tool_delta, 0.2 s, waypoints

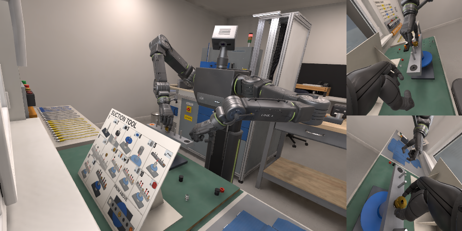R -3 294 828, 0 100 0, 34 0 -94, 20, tips 13 17 104, 12 62 105, 6 37 55, -8 35 49, -18 34 44. L 135 291 676, 6 96 26, 97 0 -23, 17, tips 14 -19 90, 14 -60 92, 5 -37 62, -8 -34 55, -18 -33 50. Base. Camera 1273, 2 27 96, 100 -8 0

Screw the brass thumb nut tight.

R500500500500500500501t500500500i500501500m500500505r500499505l500499502 L500500500500500500501t499500500m500500500r500500500l500500500 B500500500
